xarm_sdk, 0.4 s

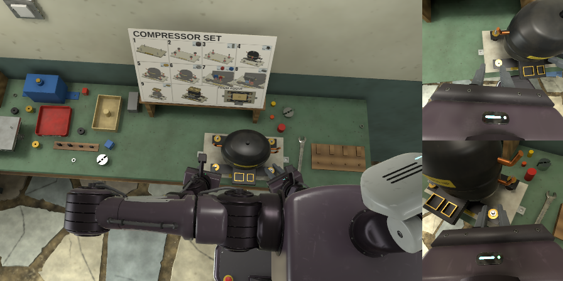R 323 77 56, 64 37 -67, 51 -86 1, 21. L 292 305 130, 56 -10 -82, -17 -98 0, 32. Base. Camera -15 275 1339, 32 2 -95, 5 -100 0
right.set_servo_cartesian([322.6, 77.3, 55.9, 179.4, -47.9, 31.1])
right.set_gripper_position(165)
left.set_servo_cartesian([291.7, 305.2, 129.5, 179.7, -34.9, -9.8])
left.set_gripper_position(250)
base.move(0.0, 0.0, 0.0)

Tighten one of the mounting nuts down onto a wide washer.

right.set_servo_cartesian([323.5, 77.2, 55.8, 179.4, -47.9, 47.1])
left.set_servo_cartesian([291.6, 305.3, 129.6, 179.7, -34.9, -9.8])
base.move(-0.1, 0.1, 0.0)
